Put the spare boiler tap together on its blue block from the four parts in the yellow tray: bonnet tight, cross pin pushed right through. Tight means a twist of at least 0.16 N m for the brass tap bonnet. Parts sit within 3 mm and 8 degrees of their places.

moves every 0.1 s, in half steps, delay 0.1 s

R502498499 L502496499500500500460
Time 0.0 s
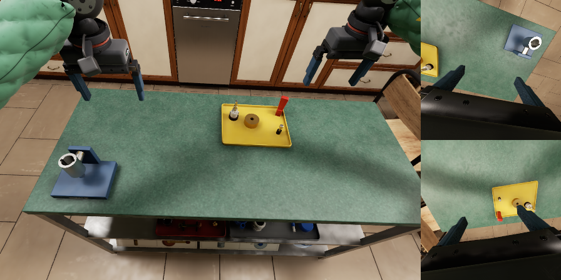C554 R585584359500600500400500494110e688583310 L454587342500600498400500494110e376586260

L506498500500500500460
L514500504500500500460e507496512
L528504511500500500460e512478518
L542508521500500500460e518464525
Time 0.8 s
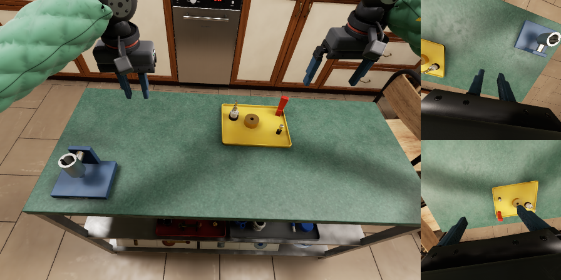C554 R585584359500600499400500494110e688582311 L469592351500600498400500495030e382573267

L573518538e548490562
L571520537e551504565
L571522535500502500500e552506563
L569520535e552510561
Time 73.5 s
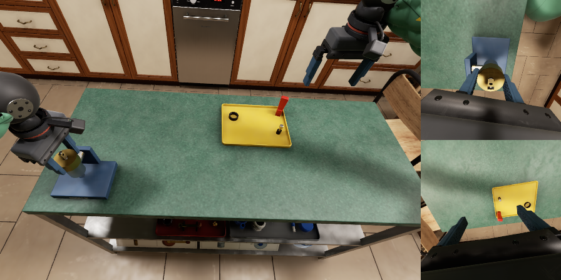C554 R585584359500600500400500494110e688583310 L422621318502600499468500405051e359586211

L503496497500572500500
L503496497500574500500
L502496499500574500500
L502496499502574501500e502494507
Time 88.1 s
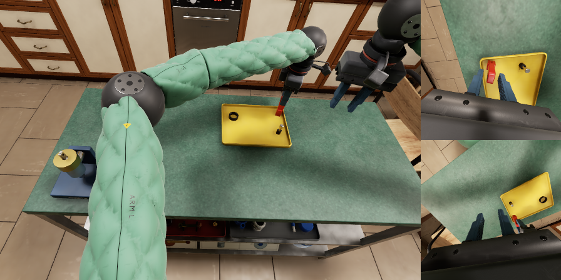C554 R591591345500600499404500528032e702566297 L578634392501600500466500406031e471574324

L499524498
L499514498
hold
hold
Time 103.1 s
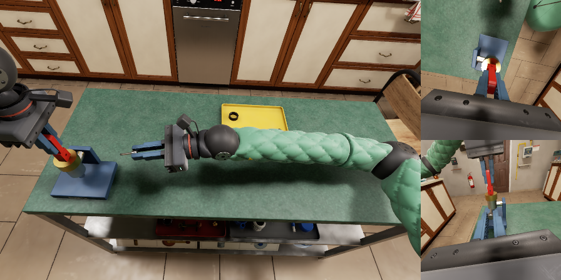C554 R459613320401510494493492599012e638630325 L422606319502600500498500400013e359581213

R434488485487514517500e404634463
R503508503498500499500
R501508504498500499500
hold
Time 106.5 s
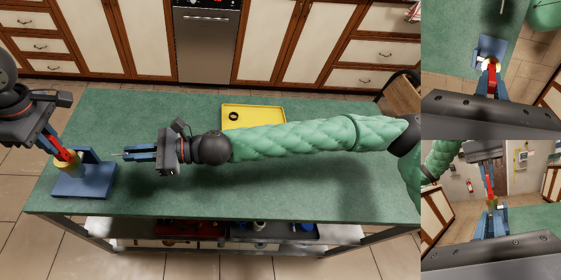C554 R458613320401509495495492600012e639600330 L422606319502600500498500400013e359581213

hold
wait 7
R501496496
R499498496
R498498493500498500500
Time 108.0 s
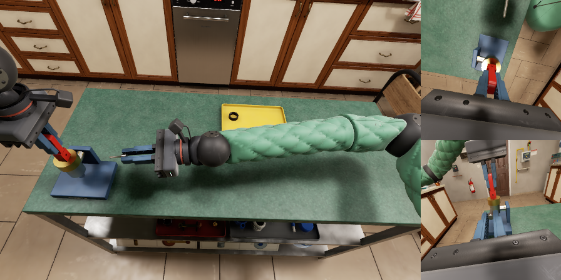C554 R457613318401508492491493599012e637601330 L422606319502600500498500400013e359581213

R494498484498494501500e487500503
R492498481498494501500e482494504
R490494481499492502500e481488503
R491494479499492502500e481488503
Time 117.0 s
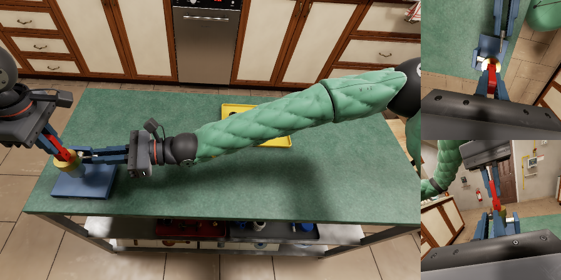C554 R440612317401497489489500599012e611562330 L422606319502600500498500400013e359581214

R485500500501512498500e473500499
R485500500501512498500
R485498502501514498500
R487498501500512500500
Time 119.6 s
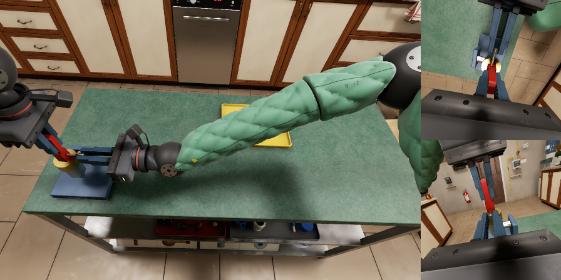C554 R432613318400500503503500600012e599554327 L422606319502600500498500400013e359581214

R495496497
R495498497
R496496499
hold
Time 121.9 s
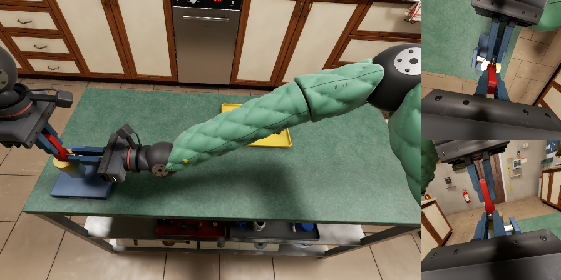C554 R427613319400500503503500600012e595555326 L422606319502600500498500400013e359581214

hold
hold
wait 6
R499496498
R497496497e487512501
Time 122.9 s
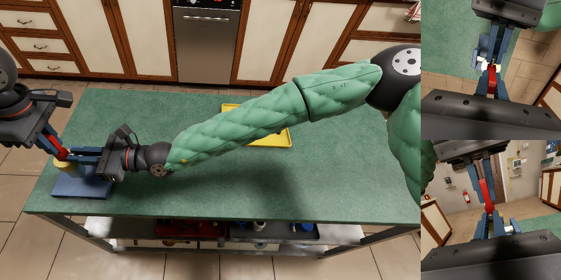C554 R426613319400500503503500600012e594555326 L422606319502600500498500400013e359581214

R495496497e485512500
R497496497e487512501
R496496499
R496496499
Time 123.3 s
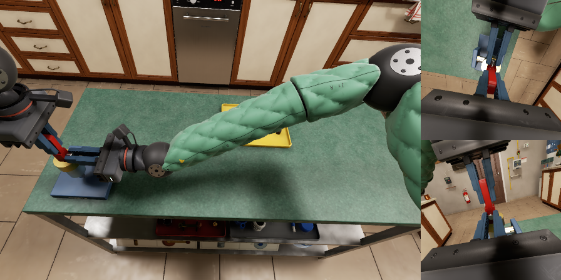C554 R425613318400500503503500600012e592554326 L422606319502600500498500400013e359581214

R496496499
R497496497
R497496497
R497496497
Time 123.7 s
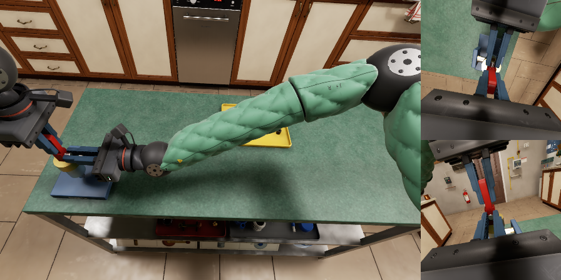C554 R424613319400500503503500600012e592555326 L422606319501600500498500400013e359581214

hold
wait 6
R501496498
R502496499
R505496497
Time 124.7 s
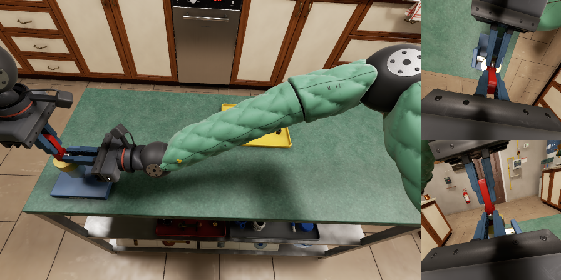C554 R424613319400500503503500600012e592555326 L422606319501600500498500400013e359581214

R505496497
R507496498
R507496498
hold
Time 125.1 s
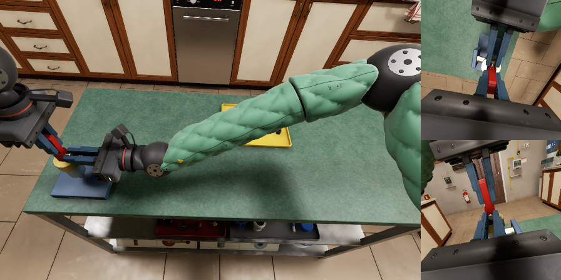C554 R425613319400500503503500600012e593555326 L422606319502600500498500400013e359581214

hold
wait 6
R507496498
R511496497
R517496498
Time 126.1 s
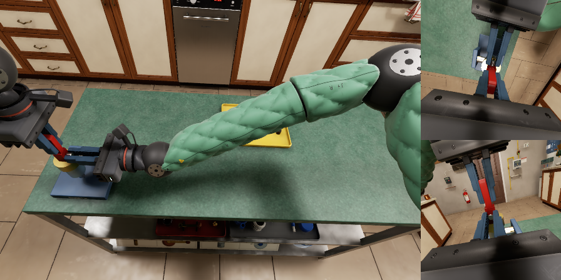C554 R426613318400500503503500600012e594555326 L422606319502600500498500400013e359581214

R519496497
R522496495e511510505
R524496496e509510504
R521496497e509512504
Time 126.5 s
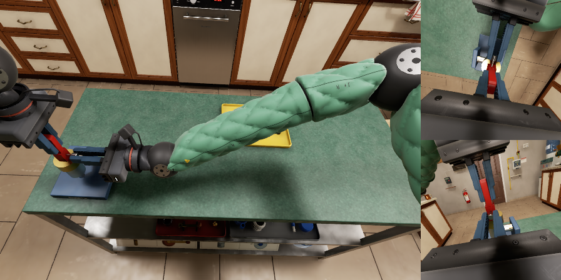C554 R429613318400500503503500600012e597554326 L422606319502600500498500400013e359581214

R519498499e511514505
R515498498e509512504
R513498497
hold
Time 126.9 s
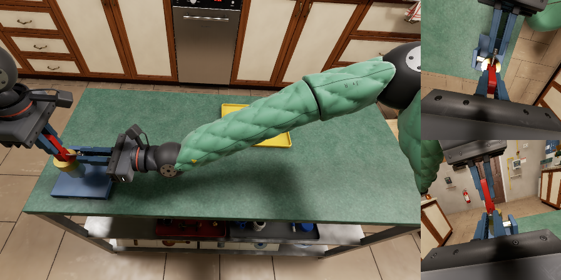C554 R433613318400500503503500600012e600553327 L422606319502600500498500400013e359581214

R503496497
hold
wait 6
R501496498
R499496498
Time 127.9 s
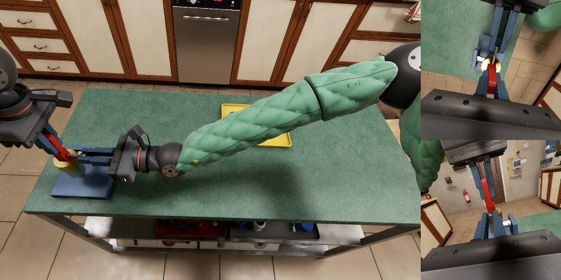C554 R433613318400500503503500600012e600553327 L422606319502600500498500400013e359581214

R496496499
R494496498
R494496498
R493496496
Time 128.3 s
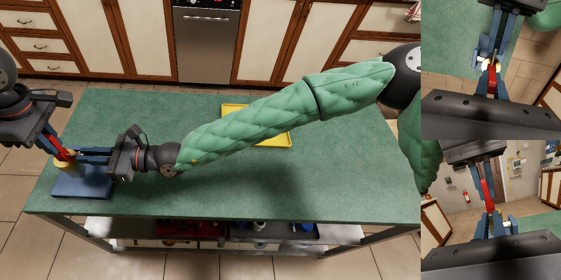C554 R431613319400500503503500600012e599554327 L422606319502600500498500400013e359581214

R493496496
R493496496
R492496498
R490496497
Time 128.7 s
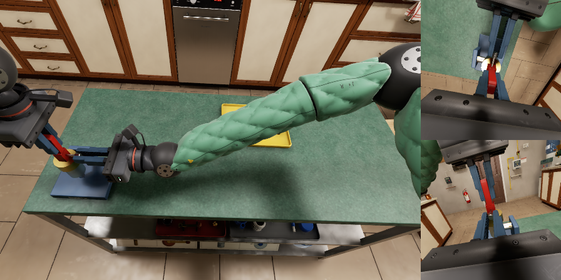C554 R430613318400500503503500600012e597554327 L422606319502600500498500400013e359581214

R490496499
R490496499
R490496499
R490496497e479514501
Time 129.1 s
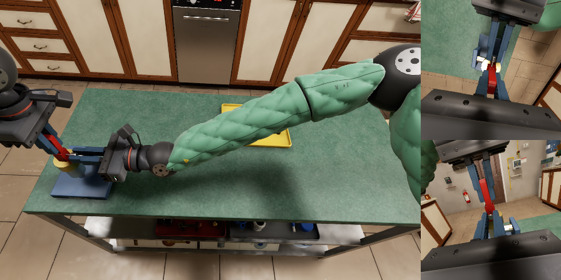C554 R427613319400500503503500600012e595555326 L422606319502600500498500400013e359581214

R490496497
R490496497
R490496497
R492496498
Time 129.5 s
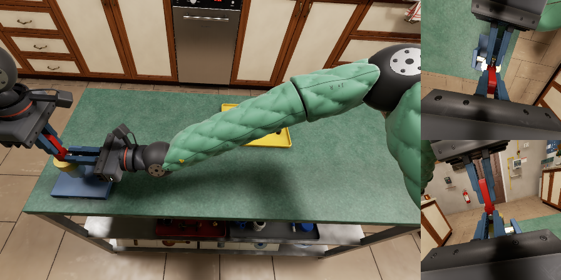C554 R425613319400500503503500600012e592555326 L422606319502600500498500400013e359581214

R492496498
R492496498
R490496497
R488496497
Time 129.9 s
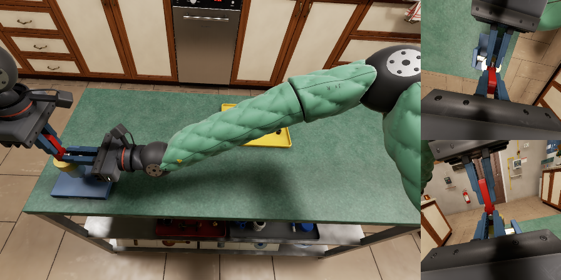C554 R424613319400500503503500600012e592555326 L422606319501600500498500400013e359581214

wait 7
R492496498
R497496497
R501496498
R503496497
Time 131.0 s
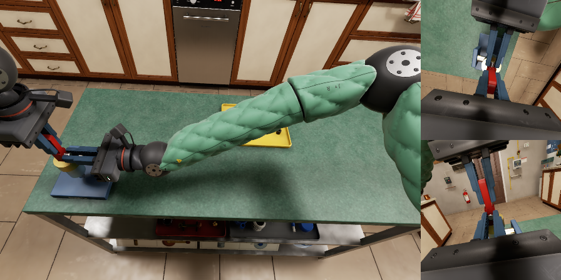C554 R424613319400500503503500600012e592555326 L422606319501600500498500400013e359581214

R505496497
R507496498
R507496498
hold
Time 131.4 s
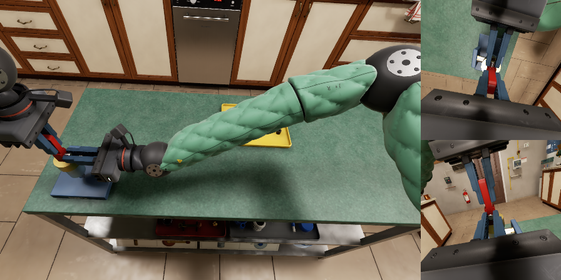C554 R424613319400500503503500600012e592555326 L422606319502600500498500400013e359581214

hold
hold
R503496497
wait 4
R501496498
Re489512501
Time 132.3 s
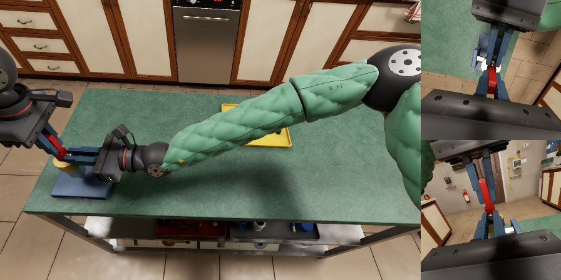C554 R425613318400500503503500600012e593555326 L422606319502600500498500400013e359581214

R499496498
hold
R501496498
hold
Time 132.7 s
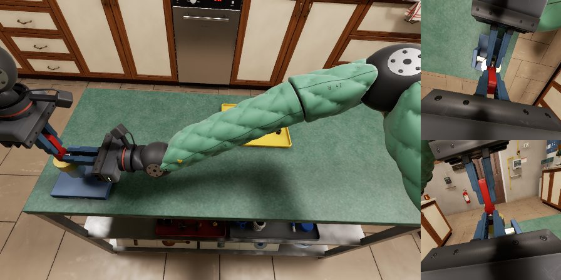C554 R424613319400500503503500600012e592555326 L422606319502600500498500400013e359581214

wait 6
R501496498500500500521
hold
hold
R503496497
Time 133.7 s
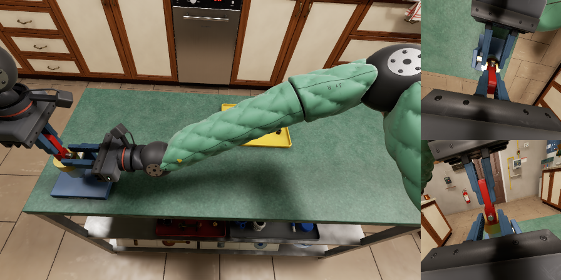C554 R424613318400500503503500600033e592555326 L422606319502600500498500400013e359581214

hold
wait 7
L502496499500500500537
hold
hold
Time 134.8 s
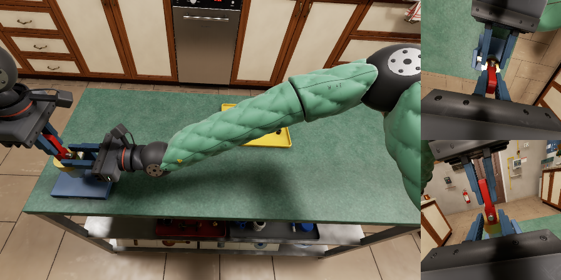C554 R424613318400500503503500600033e592555326 L422606319502600500498500400039e359581214

hold
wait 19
R507496498501500502527 L502490499500500500530
R513496497 L503480497
R523496498500500500500 L503466497
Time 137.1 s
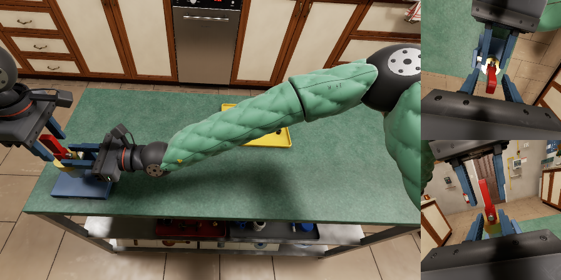C554 R425613318400499503503499600033e593555326 L422605319502600500498500400050e359581214

R532494496 L503452497
R540494496e528504505 L502442499
R545496495e534502505 L501436498
R546496498e536506505 L499434498
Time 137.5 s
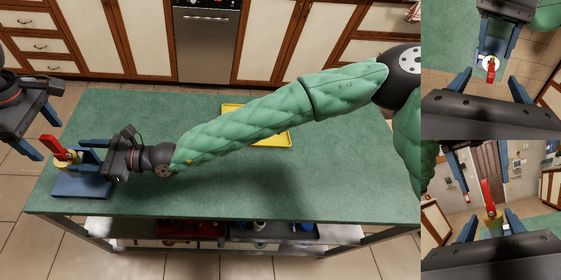C554 R431612318400499503503499600060e599553326 L422596319502600500498500400080e360578216

R549496494e538510506 L492436498
R548492498e538508506 L479454501
R547492496 L462470503
R544492497 L448484503
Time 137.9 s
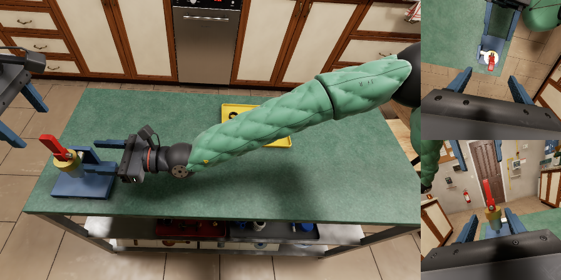C554 R441612318400499503503499600060e608551327 L419585319502600500498500400080e360576217

R545492495 L439492503
R546490498e541506502 L437494504
R549490496e539504500 L438494507
R549490496e541506500 L437494504
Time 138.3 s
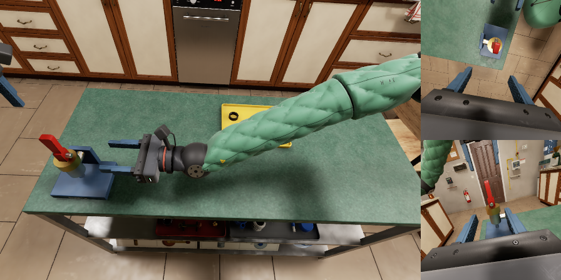C554 R450611318400500503503500600060e617550326 L406584320502600500498500400080e360578214

R547490496e543508501 L437494504
R542492497e537510501 L441494503
R538494497e529514501 L451494504
R528496497 L467496502
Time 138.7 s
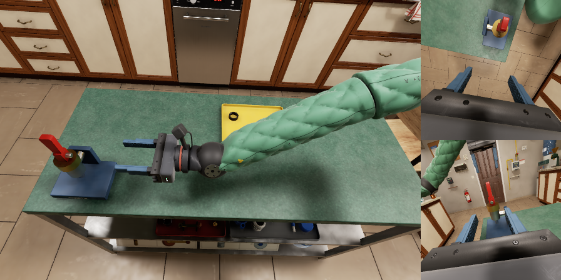C554 R459610318400500503503500600060e626549326 L393583321502600500498500400080e359579211

R517494498 L479496501
R509496498
hold
hold
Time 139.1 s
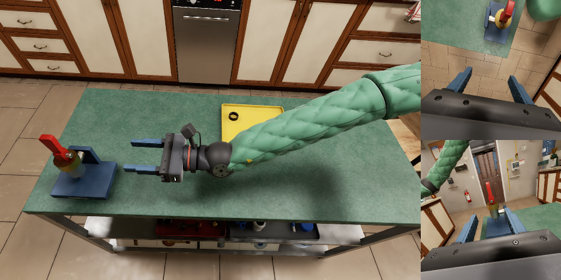C554 R462610317400499503503499600060e628550325 L389583322502600500498500400080e359579211

hold
hold
hold
hold
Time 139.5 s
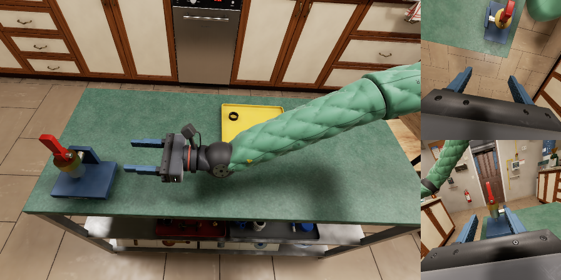C554 R462610317400499503503500600060e628550325 L389583322502600500498500400080e359579211

hold
hold
hold
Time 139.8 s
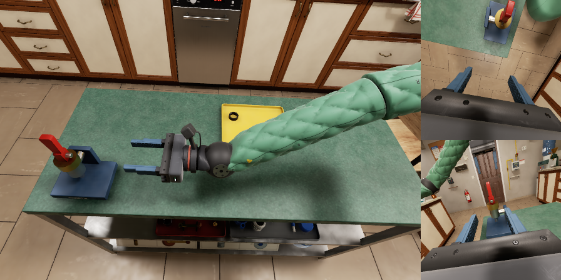C554 R462610317400500503503500600060e628550325 L389583322502600500498500400080e359579211

hold
hold
hold
hold
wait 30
done
